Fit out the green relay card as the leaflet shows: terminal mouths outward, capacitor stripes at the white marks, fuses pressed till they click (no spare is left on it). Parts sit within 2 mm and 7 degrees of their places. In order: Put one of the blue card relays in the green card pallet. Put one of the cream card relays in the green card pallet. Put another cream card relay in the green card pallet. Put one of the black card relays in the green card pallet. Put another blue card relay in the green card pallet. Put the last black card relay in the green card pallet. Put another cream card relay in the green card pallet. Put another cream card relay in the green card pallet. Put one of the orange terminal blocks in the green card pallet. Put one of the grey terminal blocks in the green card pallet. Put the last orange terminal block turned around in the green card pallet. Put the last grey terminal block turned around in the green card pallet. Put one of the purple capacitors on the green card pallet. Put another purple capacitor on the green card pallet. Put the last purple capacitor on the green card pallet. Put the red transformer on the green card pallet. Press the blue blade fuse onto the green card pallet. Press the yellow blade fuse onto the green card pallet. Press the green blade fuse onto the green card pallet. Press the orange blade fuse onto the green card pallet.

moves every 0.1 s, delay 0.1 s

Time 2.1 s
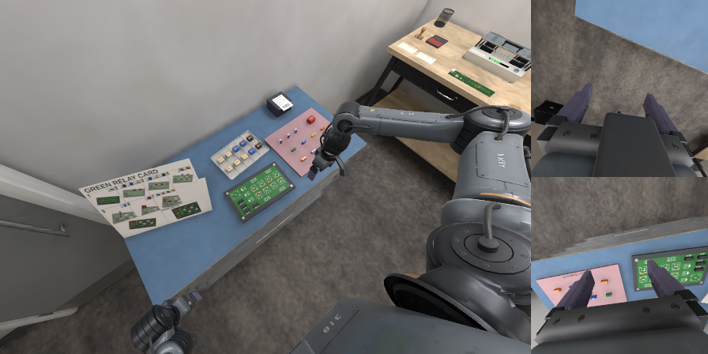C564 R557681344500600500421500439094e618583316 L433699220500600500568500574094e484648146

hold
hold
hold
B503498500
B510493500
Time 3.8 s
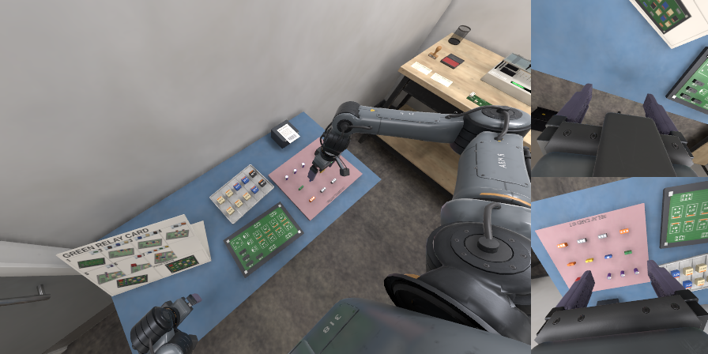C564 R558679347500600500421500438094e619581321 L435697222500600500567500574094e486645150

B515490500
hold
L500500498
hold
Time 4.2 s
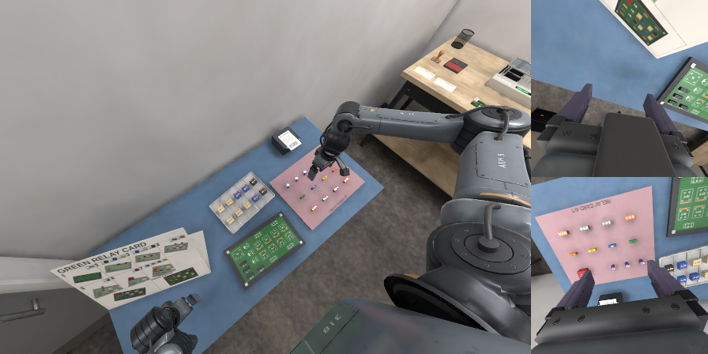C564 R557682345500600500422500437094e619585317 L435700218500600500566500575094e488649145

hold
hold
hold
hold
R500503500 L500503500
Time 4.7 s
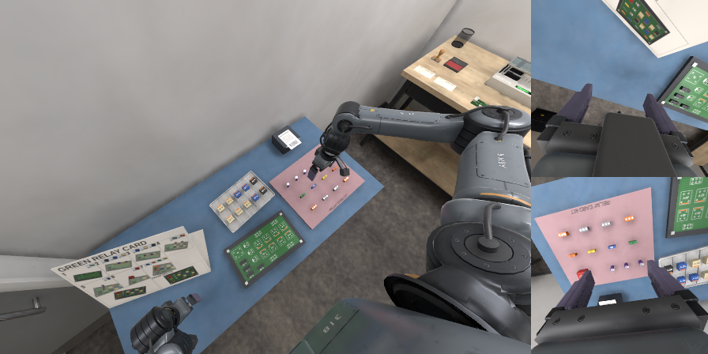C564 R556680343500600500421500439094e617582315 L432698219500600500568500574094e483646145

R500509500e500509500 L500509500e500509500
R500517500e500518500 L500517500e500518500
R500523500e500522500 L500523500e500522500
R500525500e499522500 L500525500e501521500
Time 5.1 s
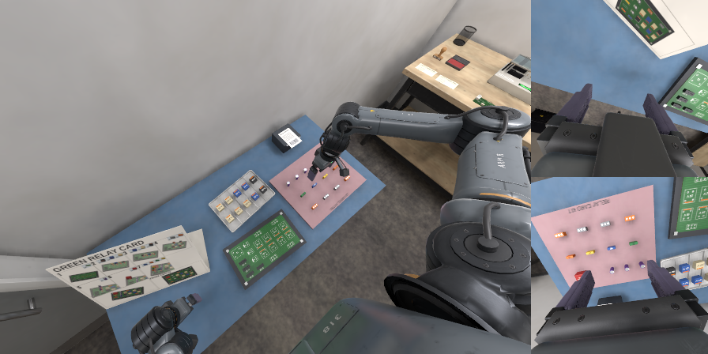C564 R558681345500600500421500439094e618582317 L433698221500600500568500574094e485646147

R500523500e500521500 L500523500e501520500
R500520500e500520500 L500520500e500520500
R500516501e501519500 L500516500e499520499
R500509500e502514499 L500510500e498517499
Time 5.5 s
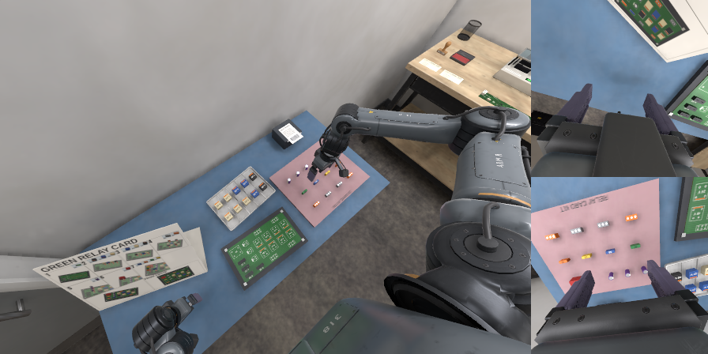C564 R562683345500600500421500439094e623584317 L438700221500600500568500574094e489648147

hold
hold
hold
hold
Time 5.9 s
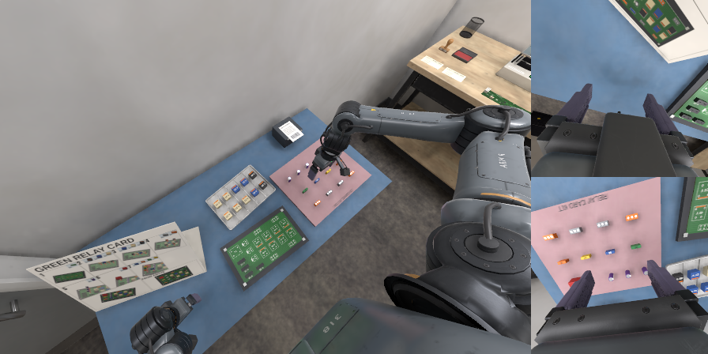C564 R556680345500600500421500438094e618583317 L433698220500600500567500574094e485647146

R500501500
R497502500500500500460
R491503500500500500460
R482505501500499500460
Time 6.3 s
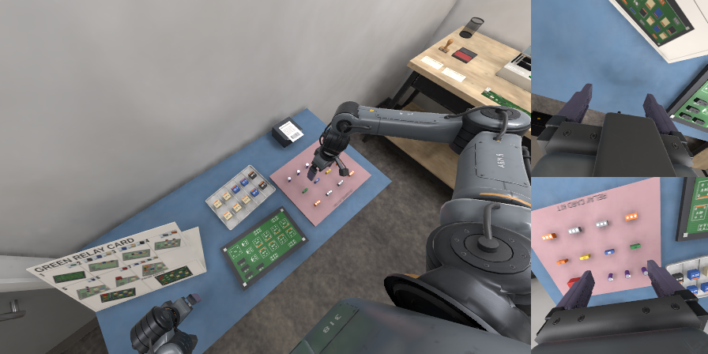C564 R555681345500600500421500438094e616584318 L434698219500600500567500574094e485647146

R470508502
R458512502500499500500
R448515502500498500461
R441516502500498500500e449519517
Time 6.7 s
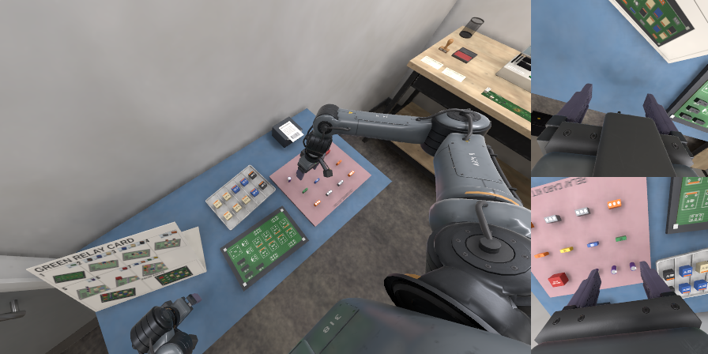C564 R537686345500600500423500436056e602593324 L434698219500600500567500574094e485647146

R440516502500498500500e443514516
R439516503501498500500e442514511
R440517502501498500500
R440517502500497500500
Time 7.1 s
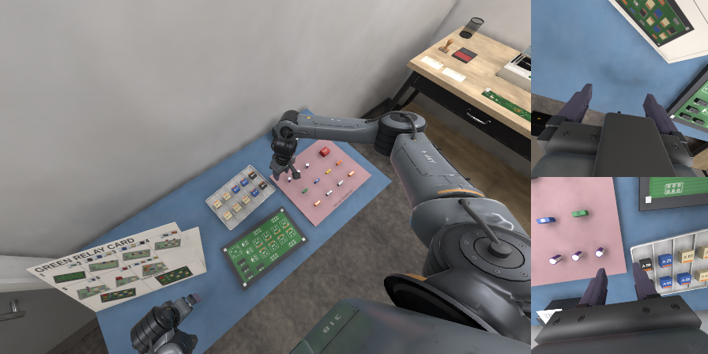C564 R510694346500600500425500434045e576600328 L433698219500600500567500574094e485647146

R440516503
R441516503501498500500
R444516502501498500500
R453518502
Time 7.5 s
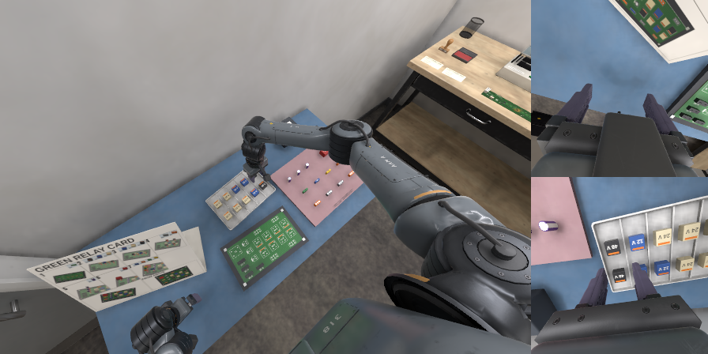C564 R484701347501600500427500431045e547605324 L433698219500600500567500574094e485647146

R467523501500499501500
R482523501 L501500500
R493519501501499500500
R498512502
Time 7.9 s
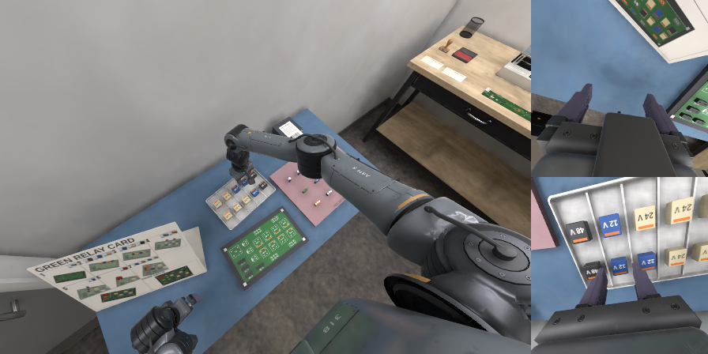C564 R474710348500600500428500430045e531607316 L434698219500600500567500574094e485647146

hold
R501501500
hold
hold
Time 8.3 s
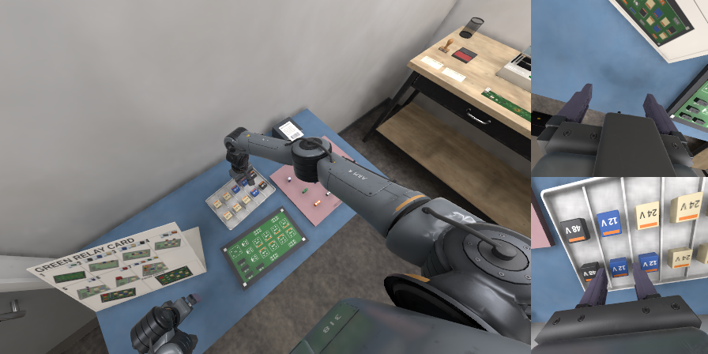C564 R474712348500600500428500430045e530608315 L434698219500600500567500574094e485647146

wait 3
R500502500
R500505500
R500509500
R501510500
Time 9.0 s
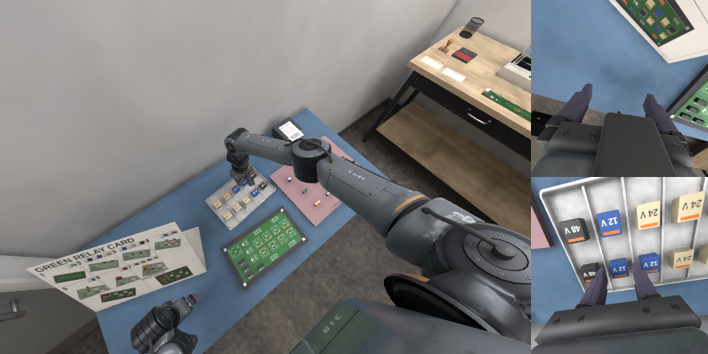C564 R474713348500600500428500430045e528609314 L434698219500600500567500574094e485647146

R501509500
R500506500
R499503500
hold
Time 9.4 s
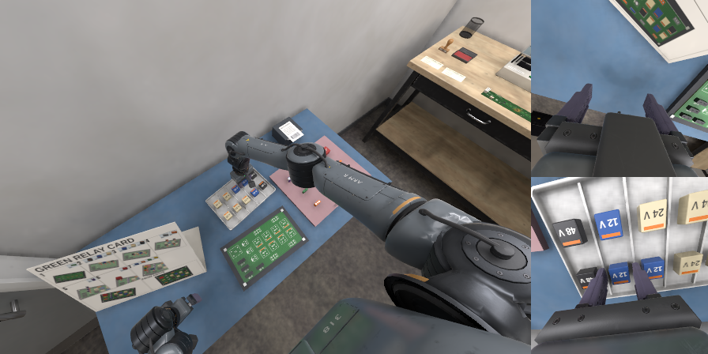C564 R474717348500600500428500430045e526610312 L434698219500600500567500574094e485647146

hold
R500500500500500500475
hold
hold
hold
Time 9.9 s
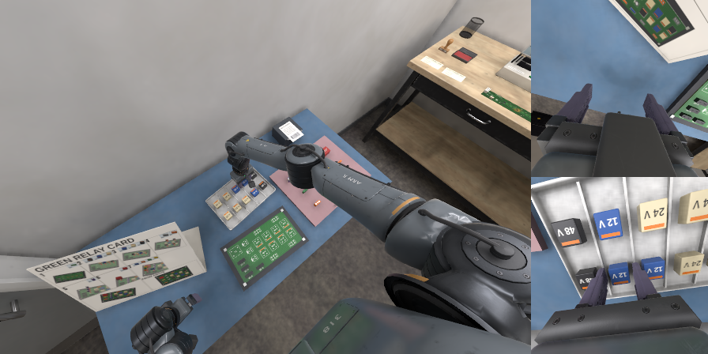C564 R474717348500600500428500430033e526610312 L434698219500600500567500574094e485647146

hold
hold
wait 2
R500494500
R500486500
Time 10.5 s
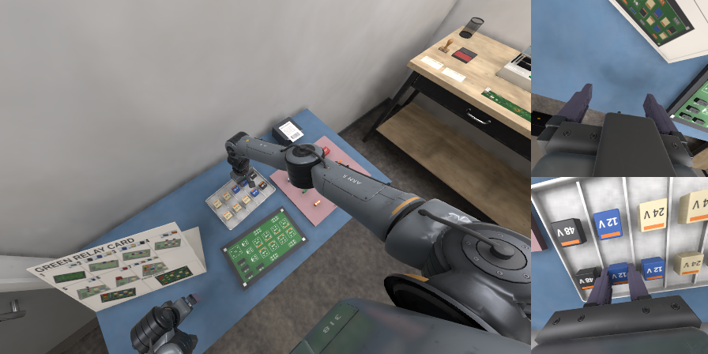C564 R474716347500600500428500430030e527609313 L434698219500600500567500574094e485647146

R501474498499497500500
R503466493499490500500
R508474483500475500500
R513487471500461500500
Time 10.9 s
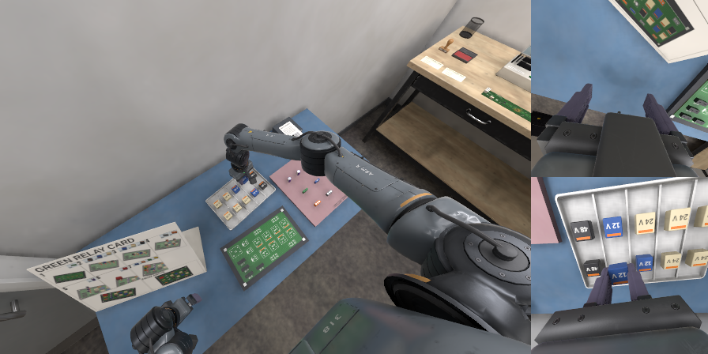C564 R476704344500600500443500418030e539605321 L434698220500600500567500574094e485647146

R515496465499455500500
R515499465499454500500
R515500466500454500500e517494508
R515500465500453500500e513492507
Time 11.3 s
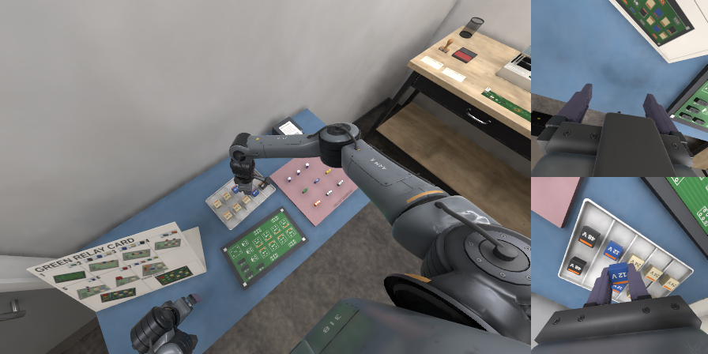C564 R482703329500600500510500401030e549604325 L434698219500600500567500574094e485647146

R515500465499454499500
R515500466499454499500
R514500466500454500500
R514500466500454500500
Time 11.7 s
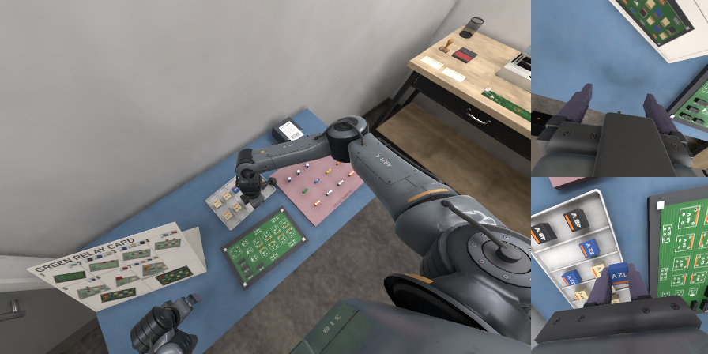C564 R489703313500600500573500432030e554601327 L434698219500600500567500574094e485647146

R514501466500453500500
R515500466499453500500e500493503
R515500466499454500500e497492503
R514500467500455500500
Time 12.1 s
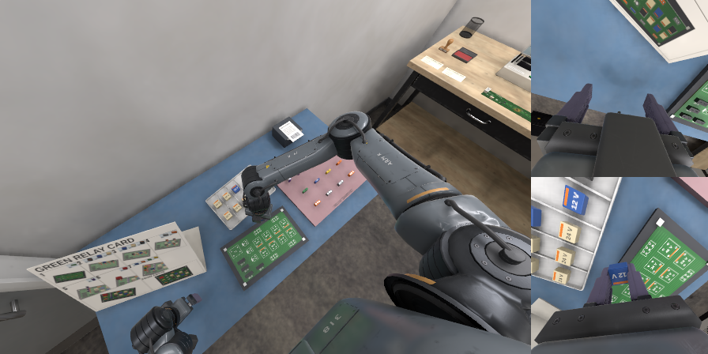C564 R496703298500600500600500498030e554599328 L434698220500600500567500574094e485647146

R513501469500458500500
R512504472500462500500
R508513480499473500500
R505521487499484500500
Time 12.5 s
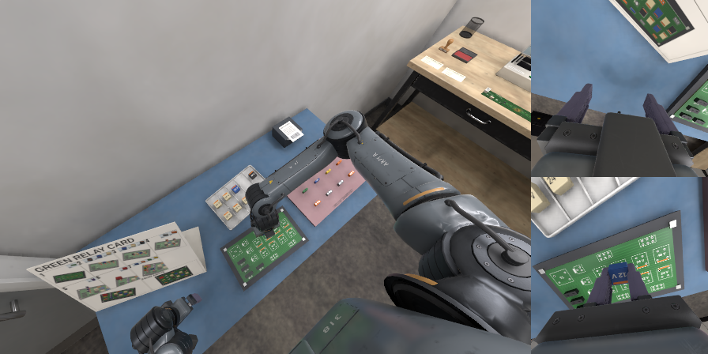C564 R501705286500600500586500551030e551600327 L434698219500600500567500574094e485647146

R503520494500492500500
R501514499
R500507501
R500502501500500500500
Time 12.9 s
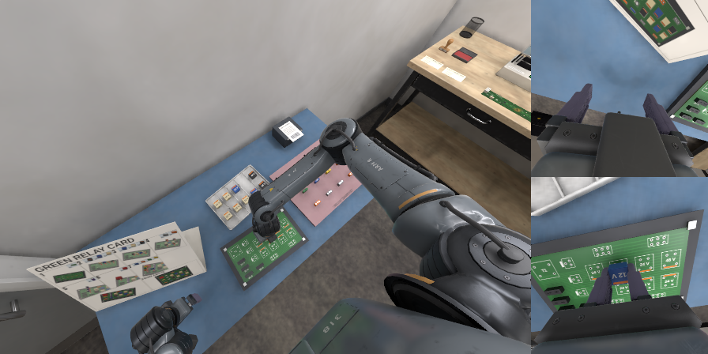C564 R502712285500600500582500557030e550603326 L434698219500600500567500574094e485647146

R500500500
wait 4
R500502500
R500503500
R500504500
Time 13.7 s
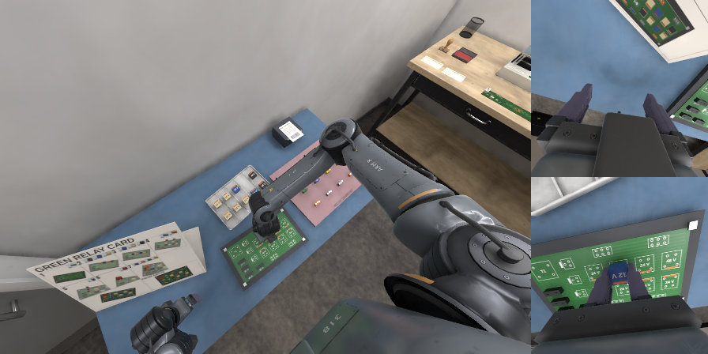C564 R502713285500600500582500557030e550604325 L434698219500600500567500574094e485647146

R500505500
hold
hold
R500502500
R501500499
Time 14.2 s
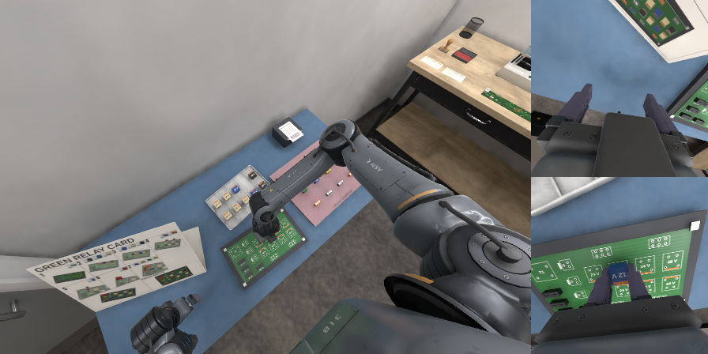C564 R501713285500600500582500558030e550604325 L434699219500600500567500574094e485647146

hold
R501500499
R500502500
R500504500
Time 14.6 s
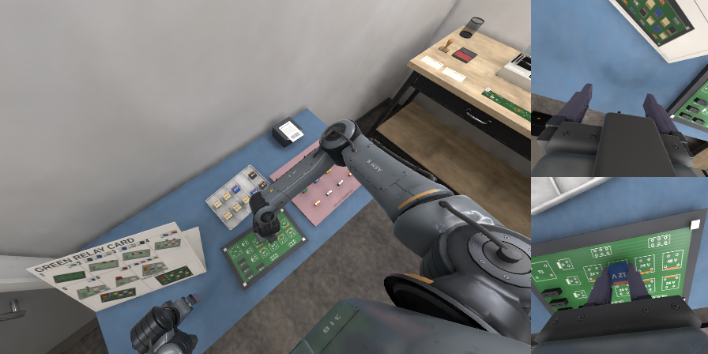C564 R502713284500600500582500557030e550604325 L434698219500600500567500574094e485647146

hold
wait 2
R500500501500499500510
R500500501500499500508
hold
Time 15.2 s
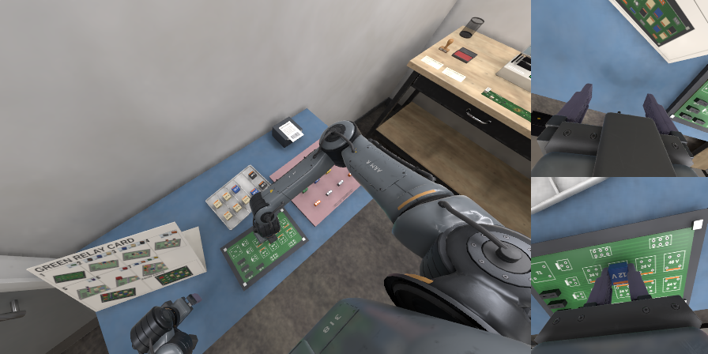C564 R502714284500600500581500558030e550605325 L434698219500600500567500574094e485647146

hold
R500500500
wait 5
R500500499
hold
hold
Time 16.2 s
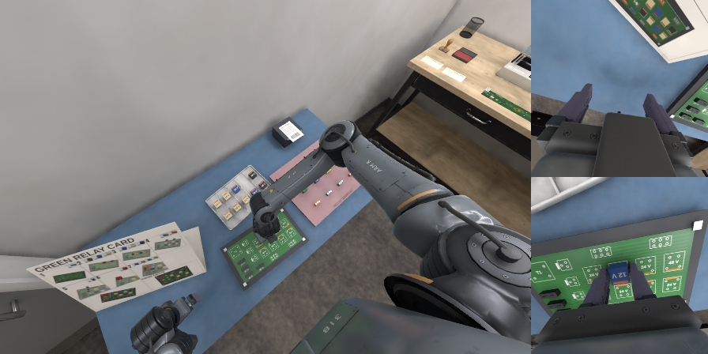C564 R502714284500600500581500558038e550605325 L434698219500600500567500574094e485647146

hold
R500494500
R499487501
R494477505
R488472512500499500500e494480507
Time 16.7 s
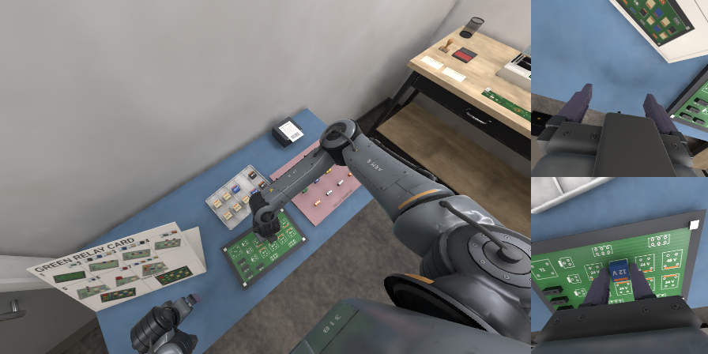C564 R501710285500600500581500558038e550602326 L434698219500600500567500574094e485647146

R473480526500498500500
R460492537500497500506
R455499541500496500500
R454500542500495500500
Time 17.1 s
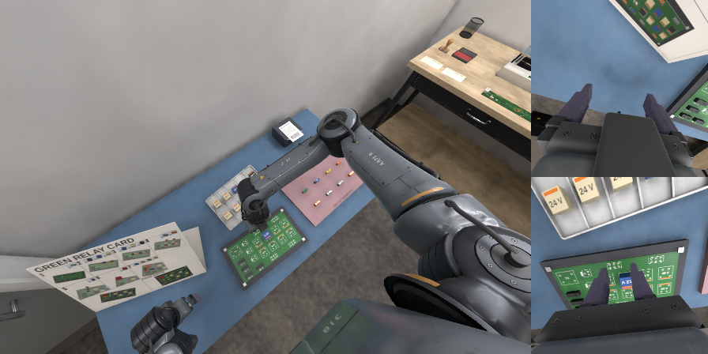C564 R488703297500600500579500561038e542596327 L434698219500600500567500574094e485647146

R455500543500496500500
R454500543501496500500
R455500542501496500500
R459502539500496501500
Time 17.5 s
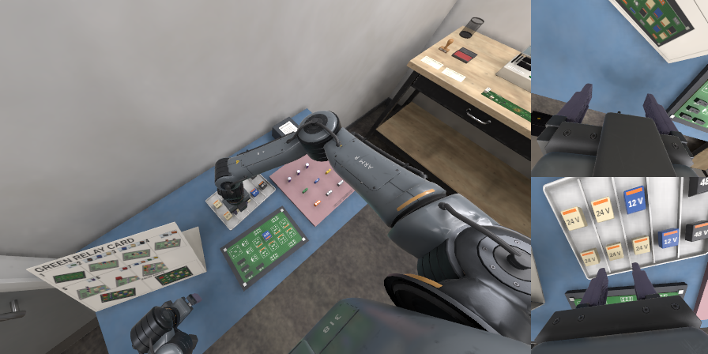C564 R467703316501600500575500566044e527595320 L434698220500600500567500574094e485647146

R468510531500497501500
R478517521501498500500
R489518510
R497515504
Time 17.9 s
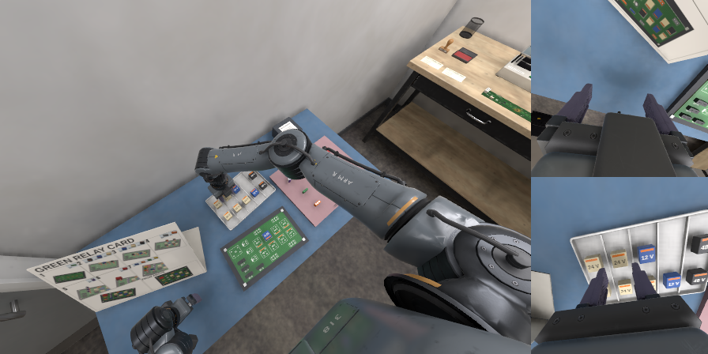C564 R454708328500600499572500570044e513599307 L434698219500600500567500574094e485647146

R500509502
hold
hold
hold
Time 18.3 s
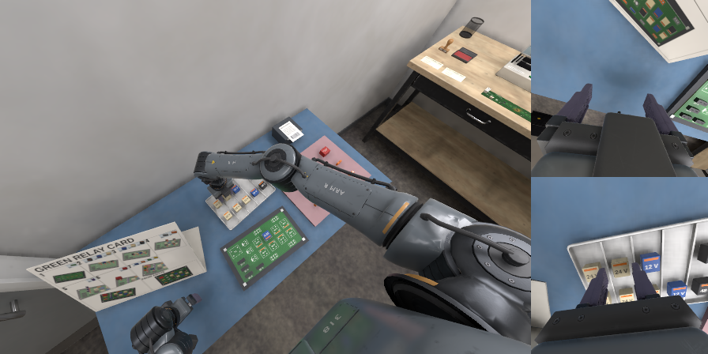C564 R454711328500600500572500569044e512601305 L433698219500600500567500574094e485647146

hold
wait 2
R501502501
R501505501
R501509500
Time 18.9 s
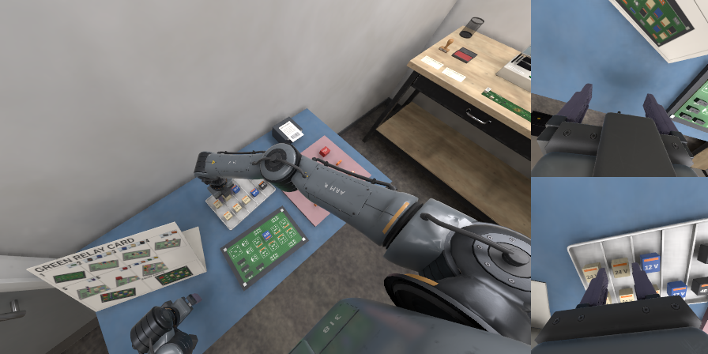C564 R454712329500600500572500569044e511602305 L434698220500600500567500574094e485647146

R501511499
R502510500
R501507500
hold
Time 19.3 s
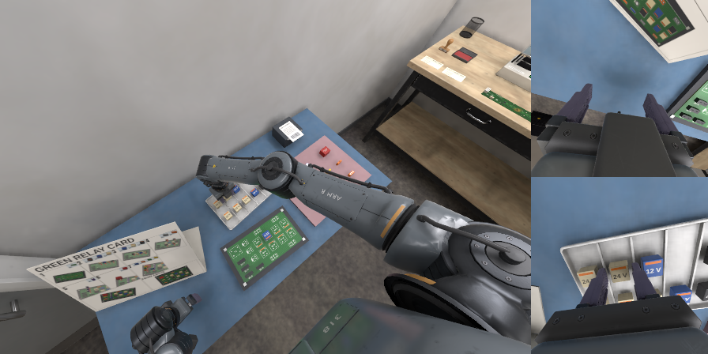C564 R455716329500600500572500569044e510605301 L434698219500600500567500574094e485647146

R500501500
R500500501500500501477
hold
hold
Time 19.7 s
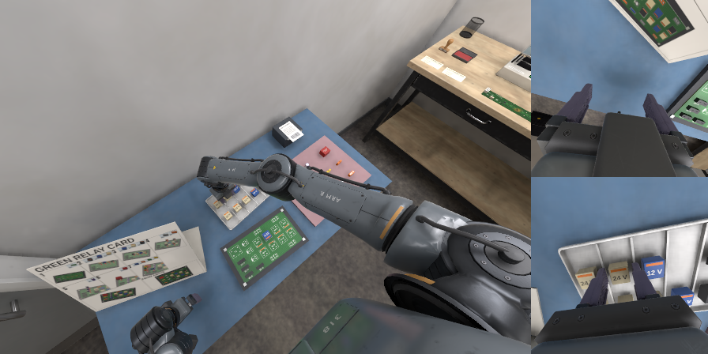C564 R455717329499600500572501569044e511605302 L434698219500600500567500574094e485647146

hold
hold
hold
hold
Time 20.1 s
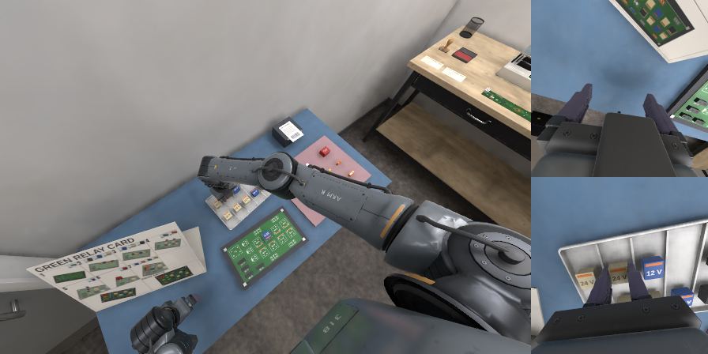C564 R455717329499600500572501569030e511605302 L434698219500600500567500574094e485647146

hold
R500494500
R501487500
R503475500500502499500
R505466497500508499500
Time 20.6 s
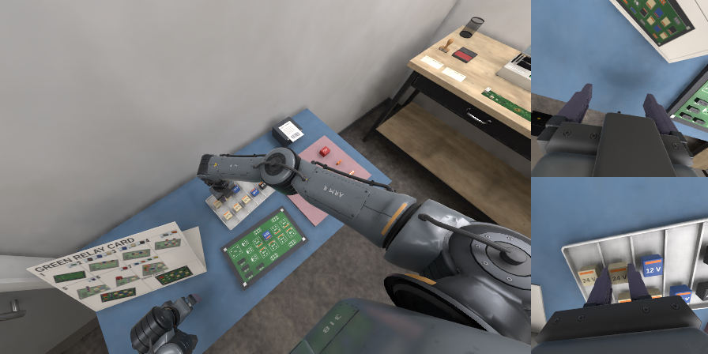C564 R455712328500600500572500569030e514600308 L434698219500600500567500574094e485647146

R513472491499523500500e527482530
R523484485499538500500
R528494481499545500500
R528499481500546500500
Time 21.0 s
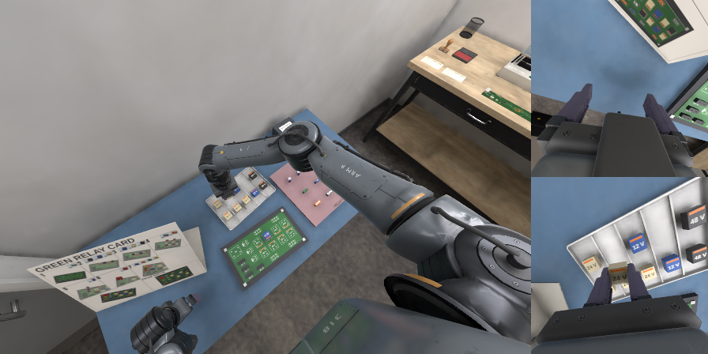C564 R462702324499600500594500533030e529597320 L434699219500600500567500574094e485647146

R527500481500546500500
R527500481499547500500
R527501482499547499500
R527501482499546499500e527512503
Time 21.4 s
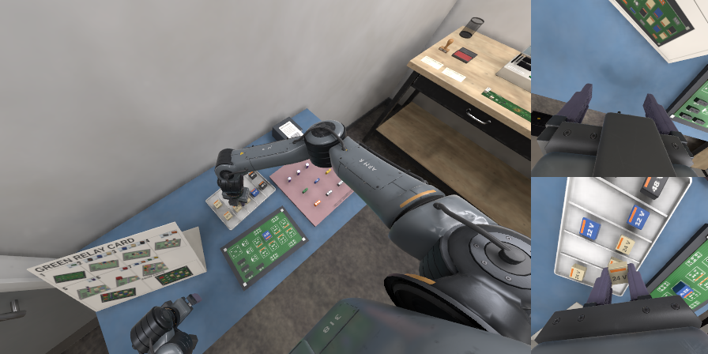C564 R475702315499600500593501463030e543604323 L434698219500600500567500574094e485647146

R527501481499546500500e528511502
R528500482500546500500e527510501
R528500482500547500500e523504503
R527501482499547500500e522503502
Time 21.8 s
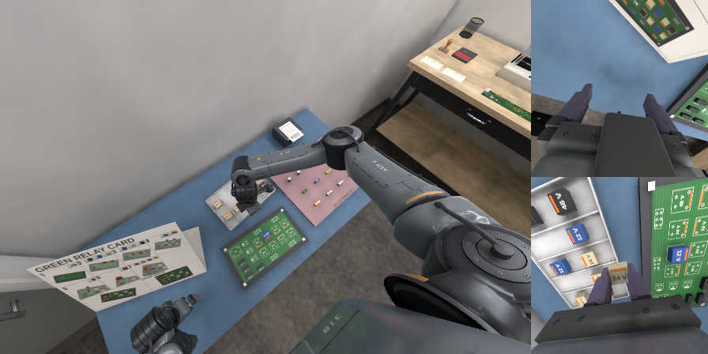C564 R487702307499600500546501411030e555608325 L434699219500600500567500574094e485647146

R527501482499546500500e520500502
R527500481499546499500e520501501
R527500482499547499500e522506498
R527501482500546500500e520501500
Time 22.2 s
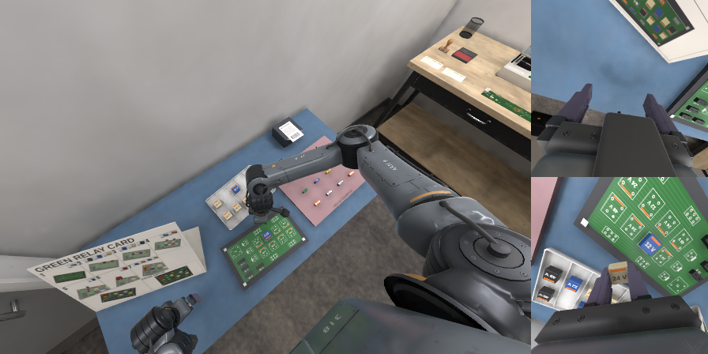C564 R499702299500600500476500403030e565609325 L434699220500600500567500574094e485647146

R525502483500542500500e517499501
R522504486500537500500e516504498
R516513489499527500500e514509494
R509521493499516500500e510515490
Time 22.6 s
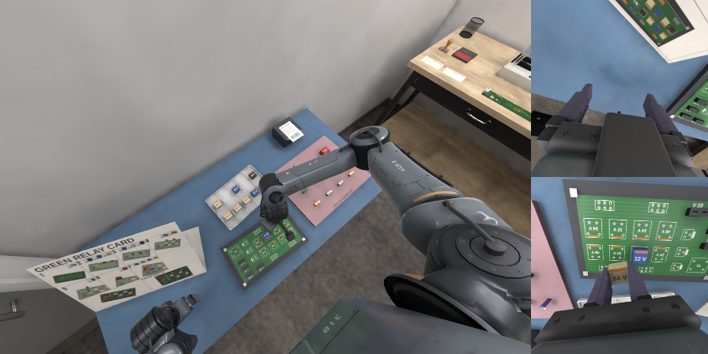C564 R510704292500600500425500434030e572610324 L434698219500600500567500574094e485647146

R504520497500508500500e506514491
R501515499
R500508501
hold
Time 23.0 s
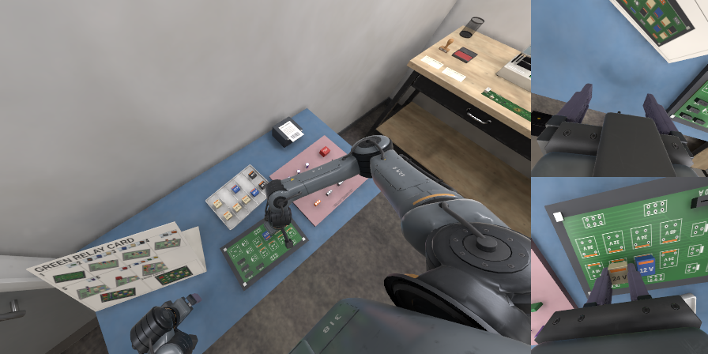C564 R511711291500600500418500442030e574615321 L434698219500600500567500574094e485647146

hold
hold
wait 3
R500502500
R499504500500501499500
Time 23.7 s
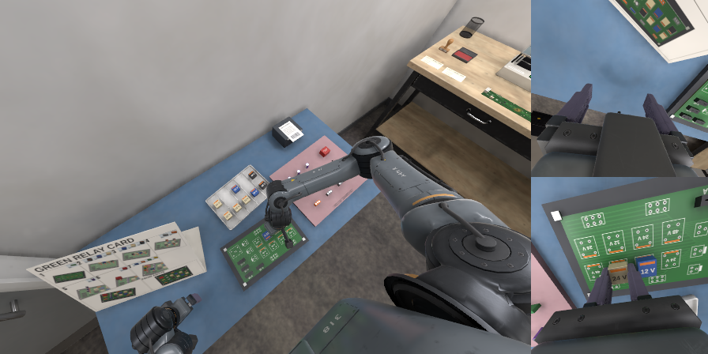C564 R511712291500600500418500442030e574615321 L434698219500600500567500574094e485647146

R499505500
R499505500
hold
hold
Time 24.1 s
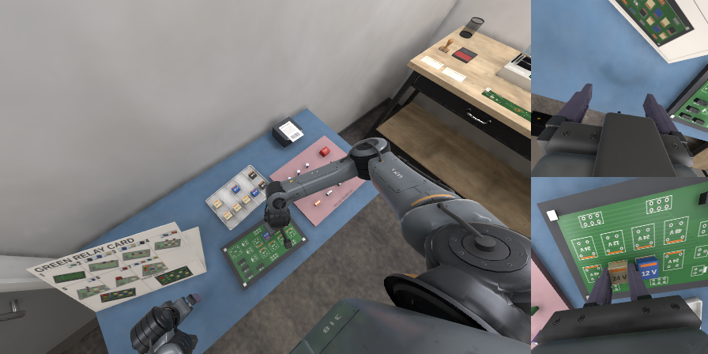C564 R511714291501600500418500443030e573616320 L434698219500600500567500574094e485647146

hold
R500500500500500500510
R500500500500500500508
hold
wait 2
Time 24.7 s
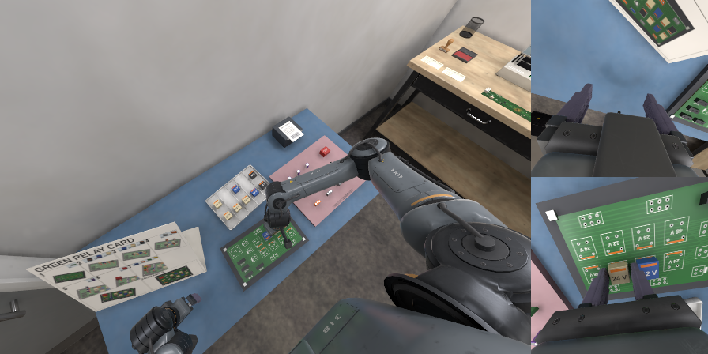C564 R511714291501600500418500443038e573616321 L434698219500600500567500574094e485647146

hold
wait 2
R500494500
R500487501
R496478504500499500500
